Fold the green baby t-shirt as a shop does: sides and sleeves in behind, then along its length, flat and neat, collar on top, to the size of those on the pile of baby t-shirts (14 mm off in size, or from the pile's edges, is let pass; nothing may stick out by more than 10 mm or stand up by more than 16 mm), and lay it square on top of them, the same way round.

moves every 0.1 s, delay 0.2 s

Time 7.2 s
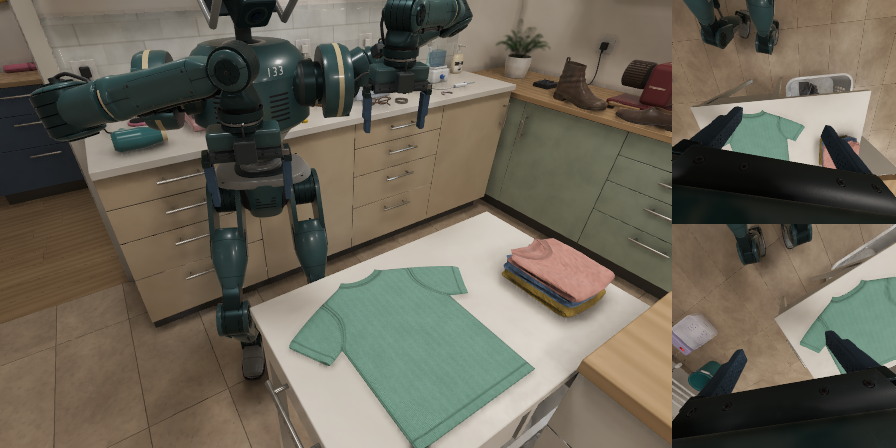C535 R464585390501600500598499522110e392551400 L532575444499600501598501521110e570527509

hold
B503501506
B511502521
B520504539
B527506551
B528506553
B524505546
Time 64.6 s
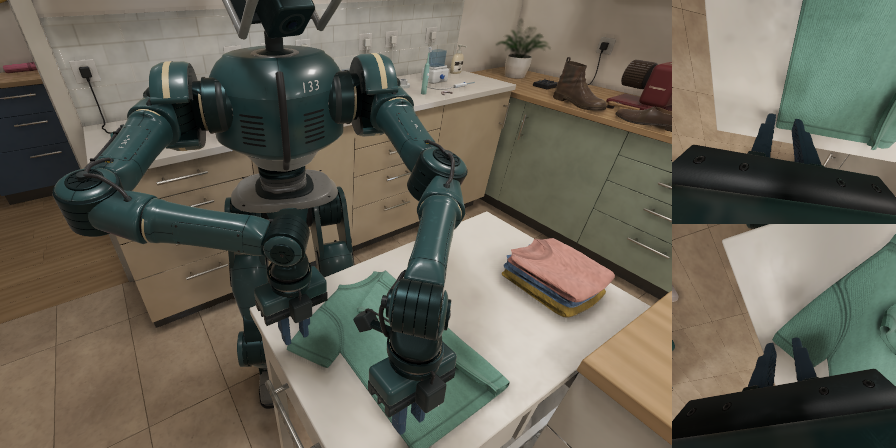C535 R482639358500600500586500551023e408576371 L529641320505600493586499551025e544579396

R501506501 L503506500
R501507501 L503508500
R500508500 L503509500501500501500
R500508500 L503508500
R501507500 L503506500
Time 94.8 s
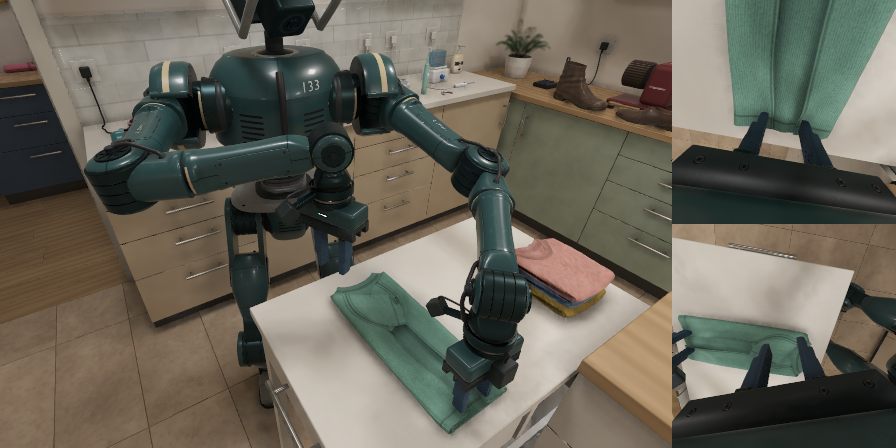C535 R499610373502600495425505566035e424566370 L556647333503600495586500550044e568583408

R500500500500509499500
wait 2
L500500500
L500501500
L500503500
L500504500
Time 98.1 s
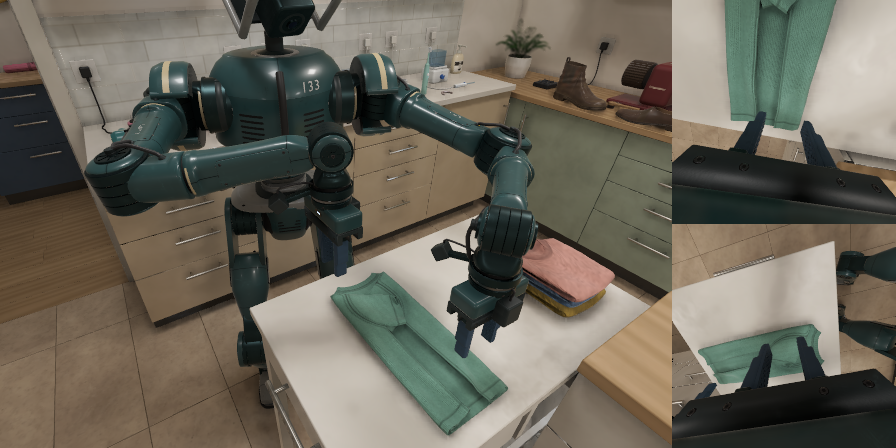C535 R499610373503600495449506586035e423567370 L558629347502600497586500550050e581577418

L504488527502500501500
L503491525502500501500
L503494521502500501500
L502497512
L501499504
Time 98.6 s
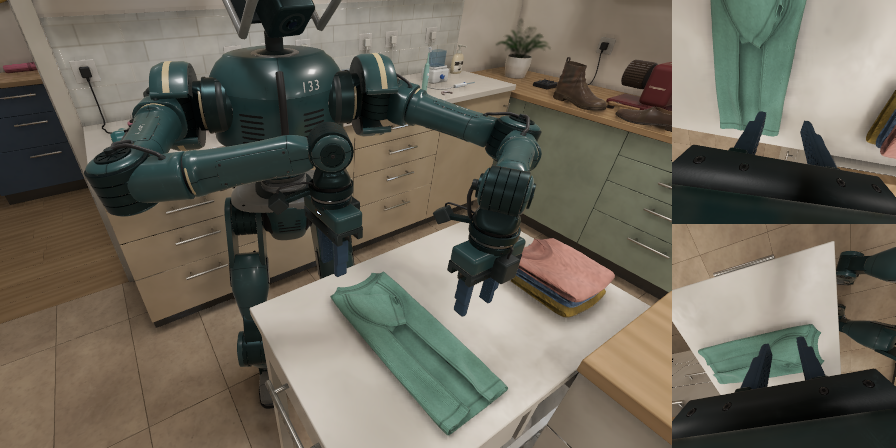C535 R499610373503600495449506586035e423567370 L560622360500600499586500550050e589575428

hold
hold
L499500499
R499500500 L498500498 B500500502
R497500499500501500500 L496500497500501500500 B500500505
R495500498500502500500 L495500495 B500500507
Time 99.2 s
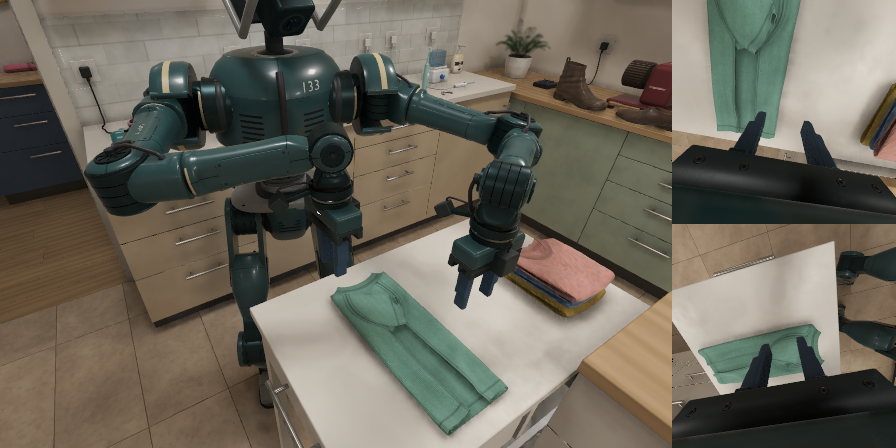C535 R499610373503600495449506586035e423567370 L560621362499600500586500551050e590574430

R493500497500502500500 L493500493500502500500 B500500509
R491500497500503500500 L491500492500503500500 B500500512
R490500497500503500500 L489500491500503500500 B500500514
R490500497500503500500 L488500490500503500500 B500500516
R488500495501504500500 L486500488500504500500 B500500518
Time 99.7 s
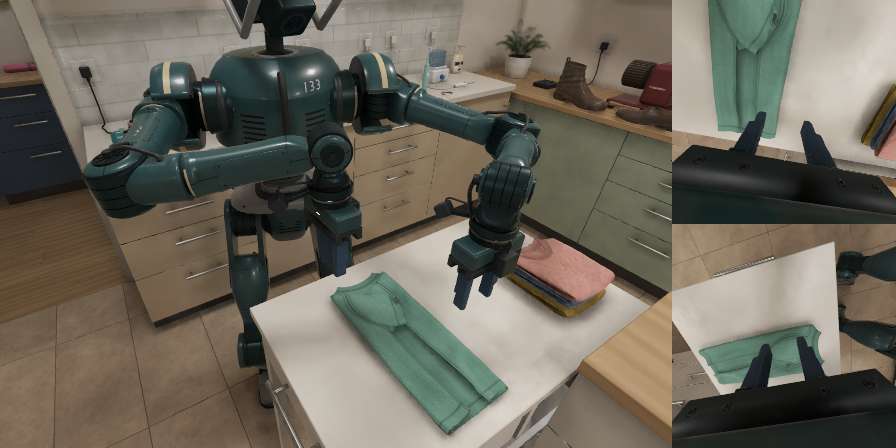C535 R499610373503600495450506586035e423567369 L560621362499600500586500550050e589574430

R487500495501504500500 L485499487500504500500 B500500519
R486500495500504500500 L484499487500504500500 B500500520
R485500495500504500500 L484500486500504500500 B500500521
R484500495500505500500 L483500485500504500500 B500500523
R484501495500505501500 L482500485499505500500 B500500524
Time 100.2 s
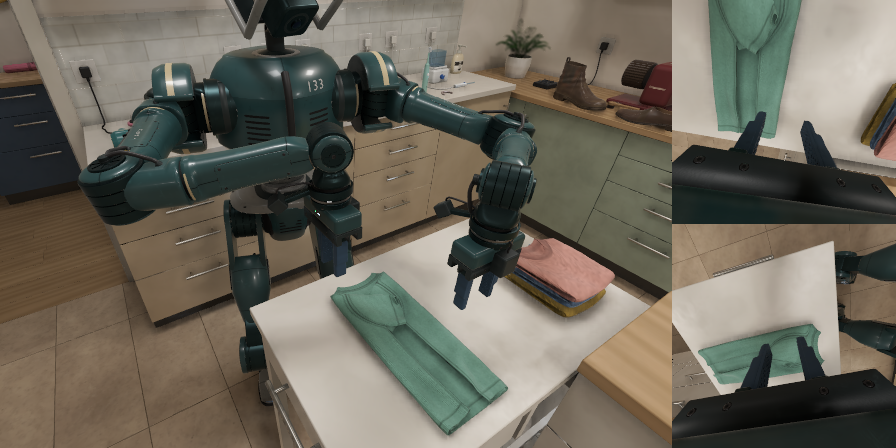C535 R499610373503600495450505586035e424567364 L560621362499600501586500550050e586574431

R484500495500504501500 L481500485499505500500 B500500524
R483500495500504500500 L482500484500505500500 B500500524
R483500494500505500500 L481500484500505500500 B500500524
R484500494500505500500 L482500485500505500500 B500500523
R485500495500505500500 L483500485500504500500 B500500522
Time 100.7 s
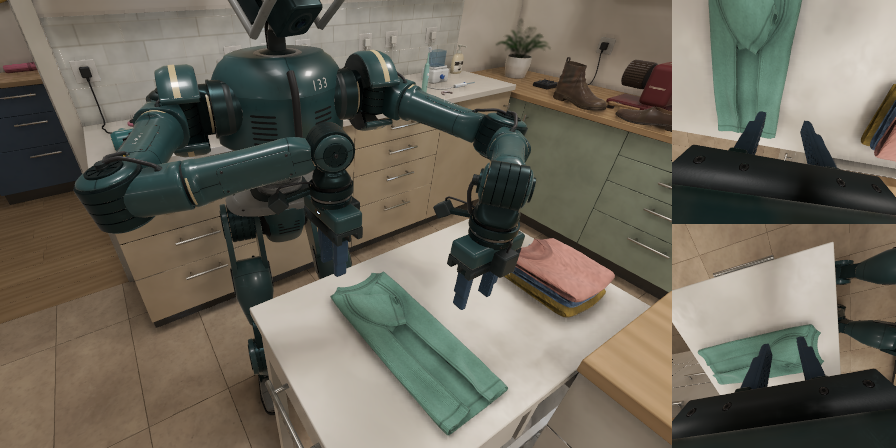C535 R499610373503600495449505586035e425568360 L560621362499600501586500550050e583574432

R485500495500505500500 L483500486500504500500 B500500522
R485500495500504500500 L483500487500504500500 B500500522
R486500496500503500500 L485500488500504500500 B500500520
R488500496500504501500 L487500488500504500500 B500500518
R489500496500504501500 L487500489500504500500 B500500516
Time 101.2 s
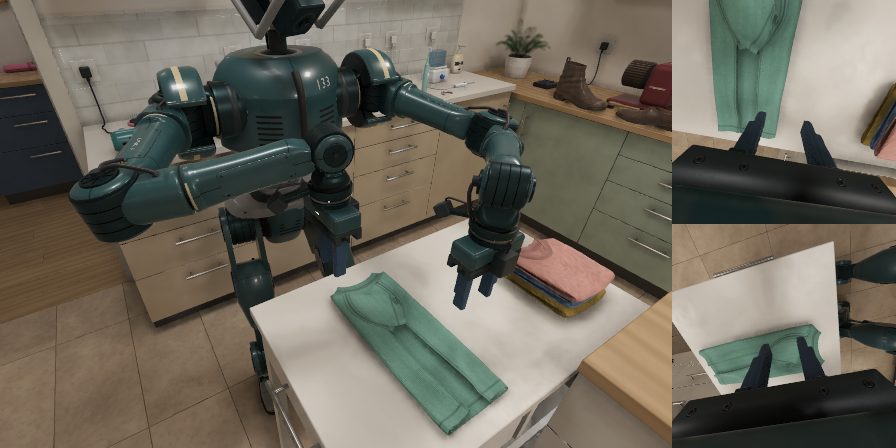C535 R499610373503600495449506586035e426568356 L560621362499600501586500551050e580573433

R490500497500503500500 L489500490499503500500 B500500515
R491500497500502500500 L491500492499502500500 B500500513
R493500498500502500500 L492499493500502500500 B500500510
R495500498 L494499495 B500500508
R497500498500501500500 L496500496500501500500 B500500506
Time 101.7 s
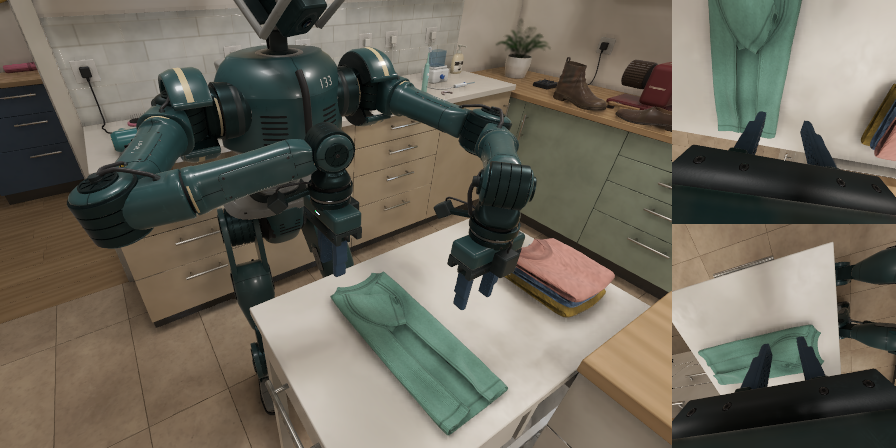C535 R499610373502600495449505586035e427568353 L560621362499600500586501551050e576573434

R498500499 L498501498
hold
L499500500
hold
hold
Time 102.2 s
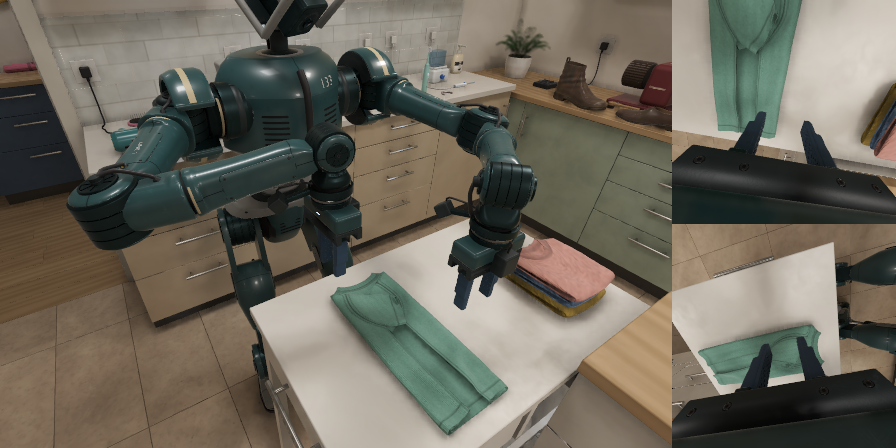C535 R499610373502600495449505586035e427568353 L560621362499600500586500551050e575573435

R500502501500500500504 L502497506500489500490
R500505502501499499500 L503494512499477500500
R499506503 L504493516499470501500
R499506502501499499500 L503493518499467501500
R499507502501498499500 L503493518500465502500
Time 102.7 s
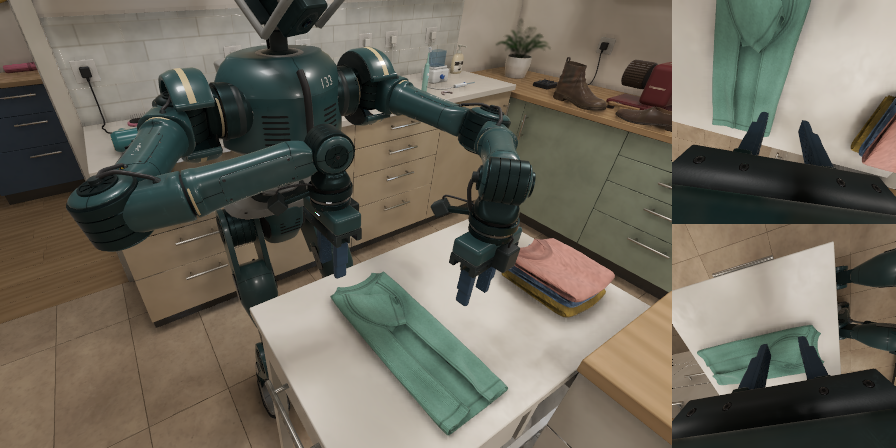C535 R499611373503600496449505586039e427569353 L560620364500600500577501564040e578573437

R500508503501498499500 L502494518500463502500
R500508503 L501495519500461502500
R500508503501499499500 L500496520500459503500
R500508503501498499500 L498496519500457503500
R500509504501498498500 L496497518500455503500
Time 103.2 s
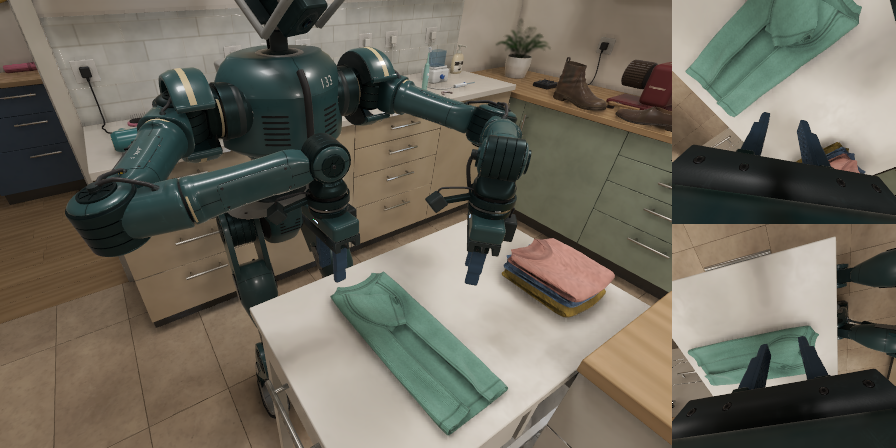C535 R498615375505600497447505585039e425572353 L562616374498600498521502598040e584574445

R501509504501498498500 L493499517500454503500
R501509504501498499500 L491501517501453504500
R501509504501498499500 L488503517501452504500
R501509504501498499500 L486505517501452504500
R500509504501498499500 L485507516501452505500
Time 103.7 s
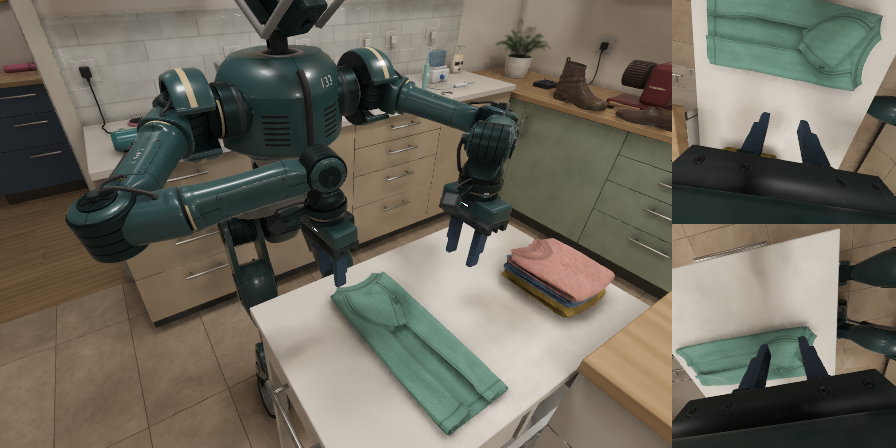C535 R499620377507600499444505583039e424575353 L559615384496600496442501582040e589577453

R501509505501498498500 L483508515501451505500
R501509505 L482510514502451505500
R501508504500498499500 L482511514502452505500
R502508504501498499500 L483512513502452506500
R502508505501498498500 L483512511502453506500
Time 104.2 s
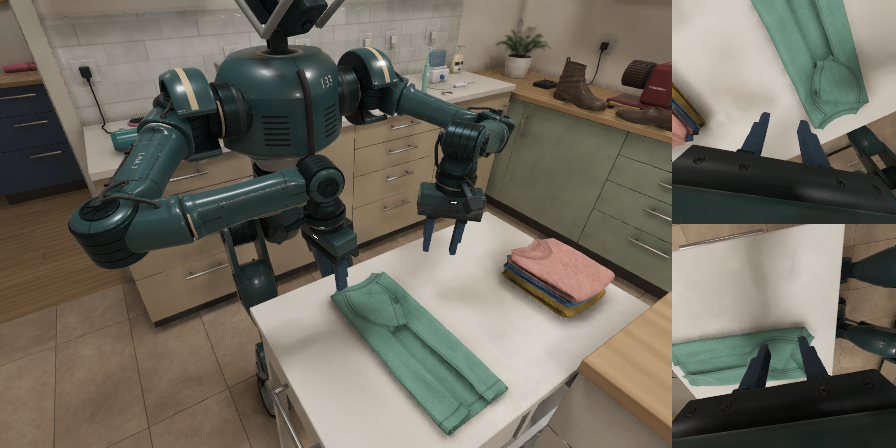C535 R499624379510600501441505581039e423578354 L550619392494600494400494506040e590582458

R502508504501498498500 L484512509502454506500
R502508504 L485511508503455506500
R502508504501498499500 L486512507503456506500
R502507505 L486512506503458506500
R502507504501499499500 L487512504503460505500
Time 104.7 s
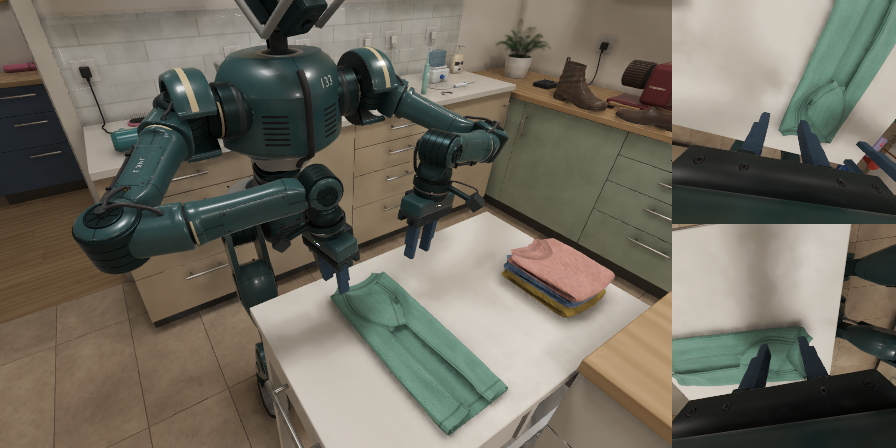C535 R500629381512599503439505579039e423580354 L542625398491599492432488428040e589590461

R503506504500499499500 L488512503503462505500
R503506504500498499500 L488513502503464505500
R503506504501498499500 L489513502502466505500
R502505503501499499500 L490512501502469505500
R502504503500499499500 L491510500502474505500
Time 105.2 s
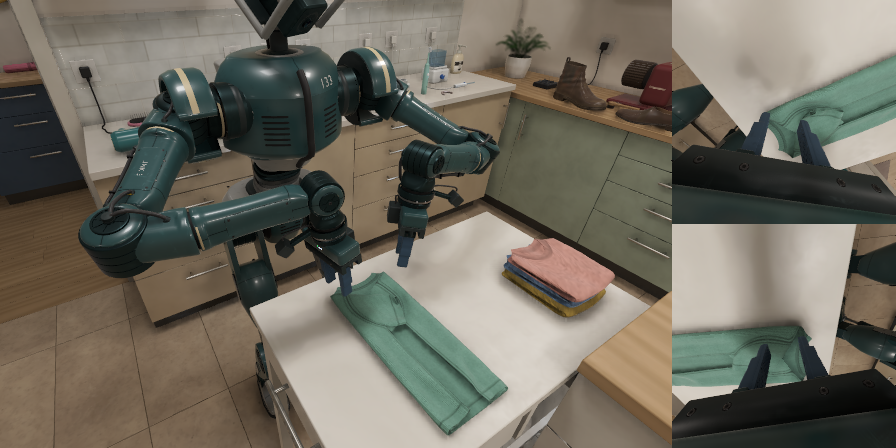C535 R502632383514599504436506577039e424583355 L535632401490599490498490401040e586597462

R501503502500499499500 L495506500502484503500
hold
R500500500
hold
L500500500
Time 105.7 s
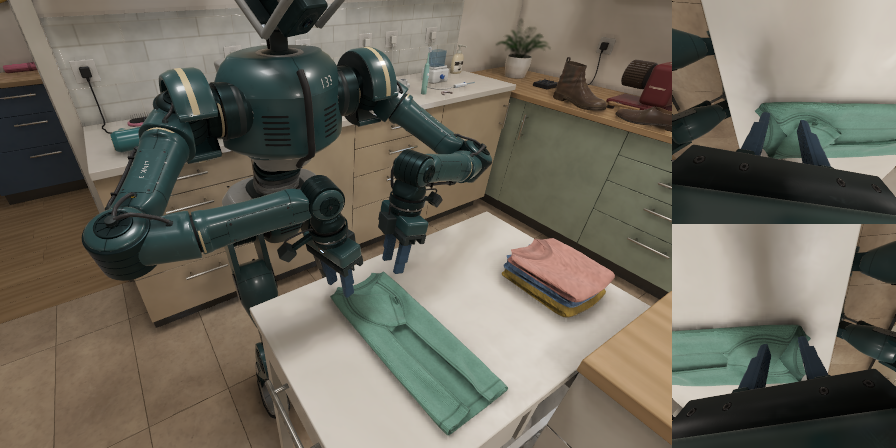C535 R503634384515599505435506576039e424584355 L531636401488599489535494407040e583602462

R500502500 L499502500
R501505500500500501500 L498505500500500499500
R501507500499500502500 L498508499501500499500
R502509501499500502500 L497510499502500499500
R502510501499500502500 L497511499502500498500
R502511501499500502500 L497512499501500498500
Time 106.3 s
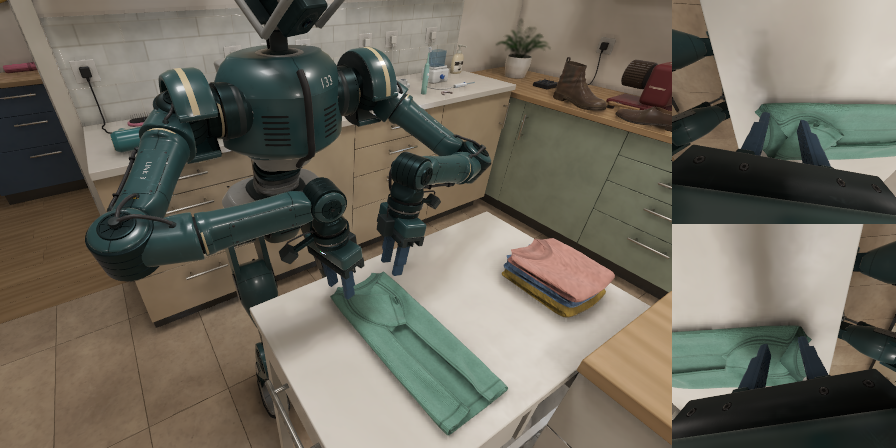C535 R503637385513599504435506576039e426585356 L531639401489599490535495406040e582603461

R502510500499501503500 L497512499501500498500
R502509500 L497510499501500498500
R501508500500500502500 L497508500501500499500
R501506501 L498507500501500499500
R501503501
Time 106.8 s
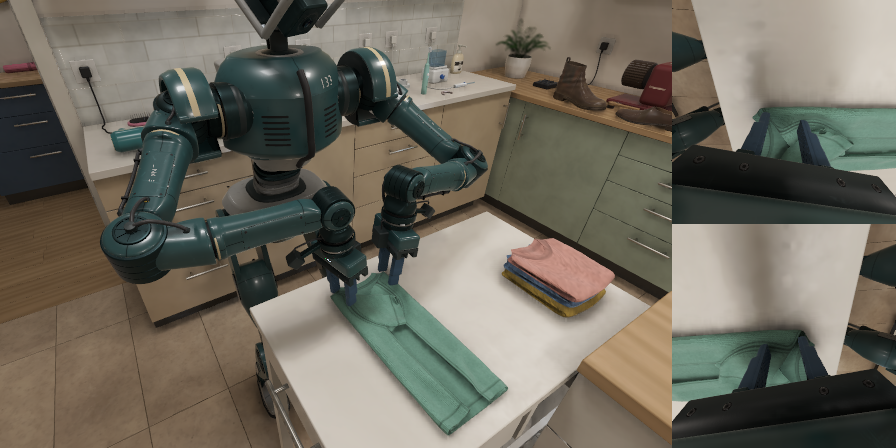C535 R504641385510599503436504576039e429587356 L529644401493599493535496406040e580605460

hold
hold
L500500500
R500502500 L500502500
R500504500 L500503499
R500505500 L500504499
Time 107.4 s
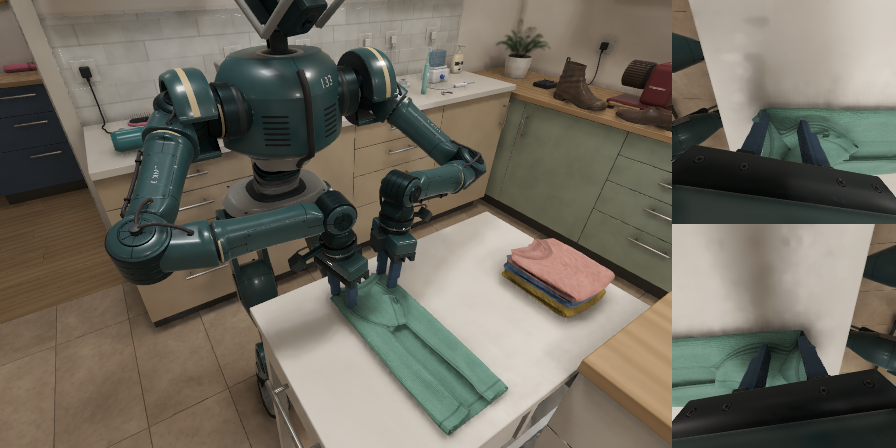C535 R504643385509600503435503576039e429588357 L528646401494600493535496406040e580606459

R501504500 L499504500
R501504500 L499504500
R500505500 L500504500
R500505500 L500504500
R500506500 L500504500
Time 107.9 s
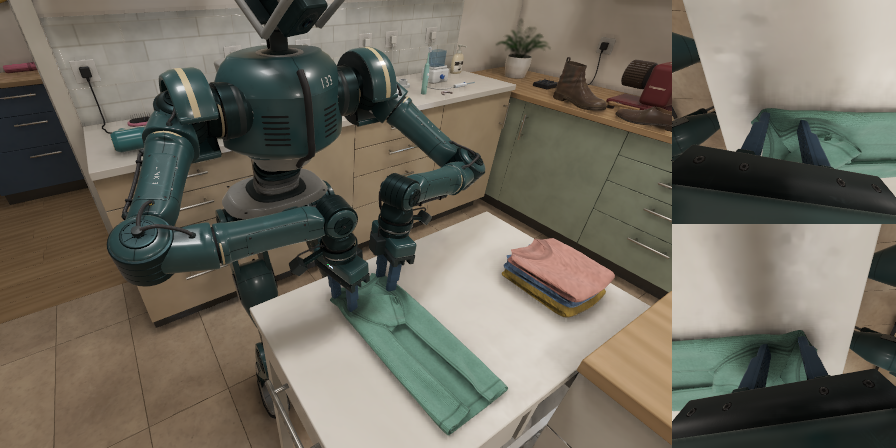C535 R505645385509600503435503576039e430589357 L528648400494600493535496406040e579606460

hold
R499505500 L500504500
hold
R499504500
hold
R500505500500500500496 L500504499500500500496
R500505499
R501504498500500500496 L501504498500500500496
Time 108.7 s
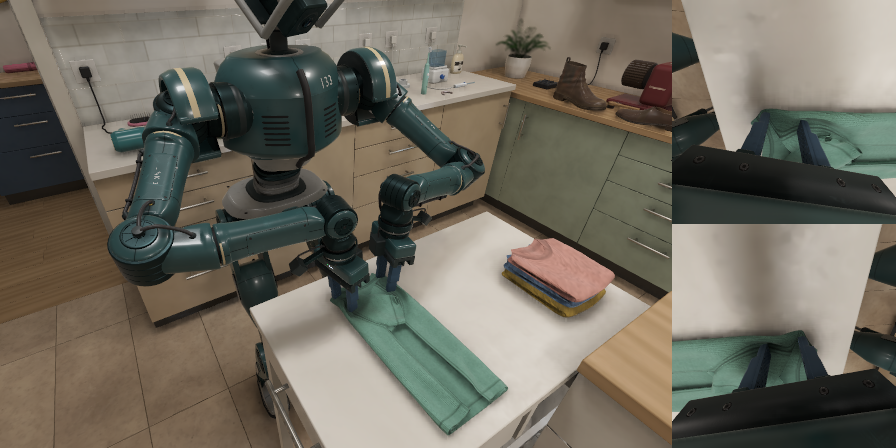C535 R505646385509600503435503576039e430589357 L528648400494600493534496406039e579607460

R502504497 L501504497
R502504497500500500495 L502503497500500500496
R502505497 L502504497
R501504497500500500496 L502504497500500500495
R501504497 L502503497
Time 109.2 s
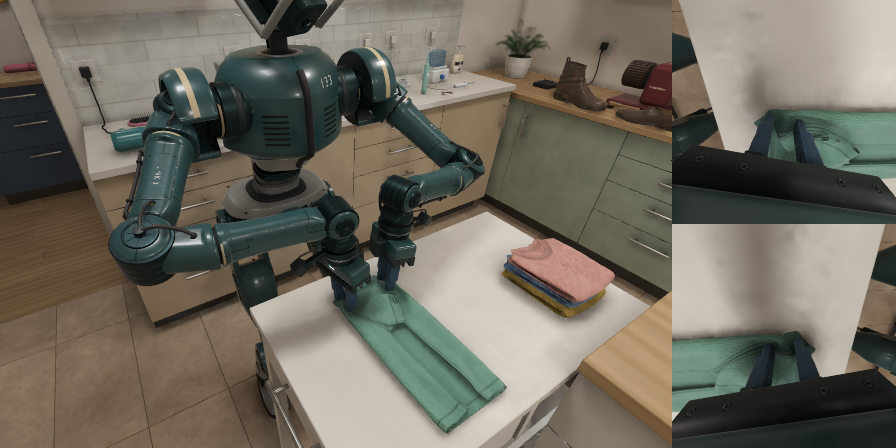C535 R505646385508600503435503576028e430589357 L528648400494600494534496406029e579607459

R502505497499500500495 L502503496500500500496
R502504497 L502504496
R501504497500500500496 L502504497500499500495
R502505497 L502503497
R502505497500500500495 L502503497500500500495
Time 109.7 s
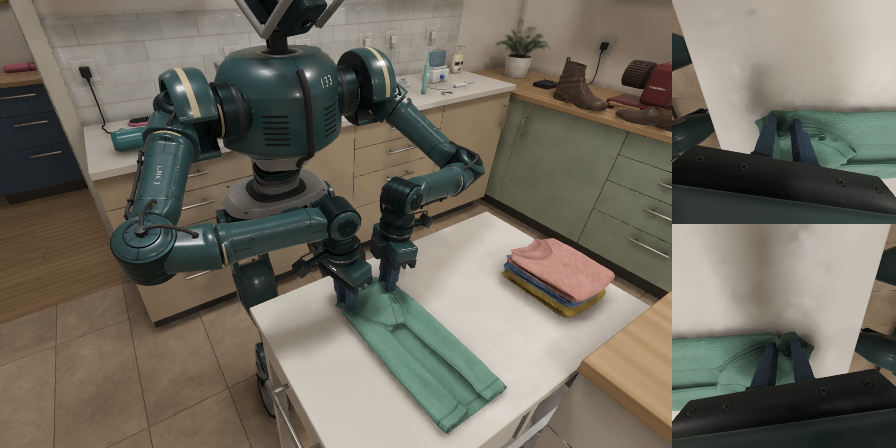C535 R506646383508600503435503576016e431589357 L529649398493600494535497406017e579606458

L502504497
R501504497500500500496 L502504497500500500496
R502504497 L502503497
R502505497 L502504497500500500495
L501504498
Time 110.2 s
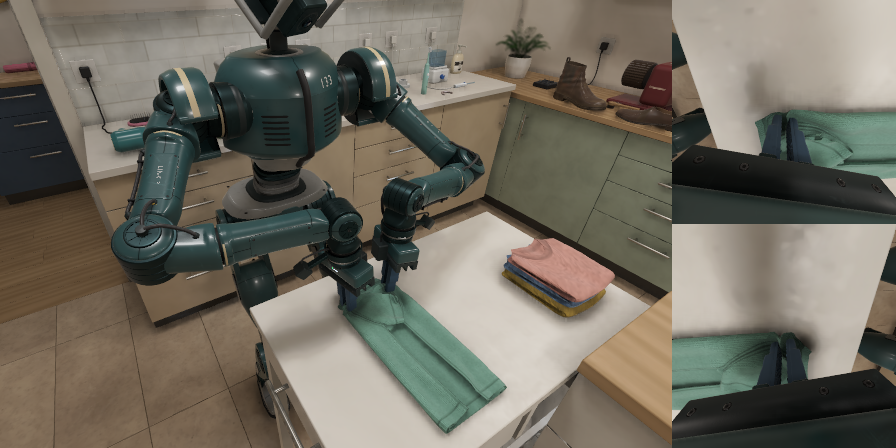C535 R507646383509600503435503576009e431589357 L529649397493600494535497406009e578606458

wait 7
L501505499
hold
L501504500
hold
hold
hold
hold
L501505499
hold
hold
L501504500
hold
hold
hold
L501505499
hold
hold
L501504500
hold
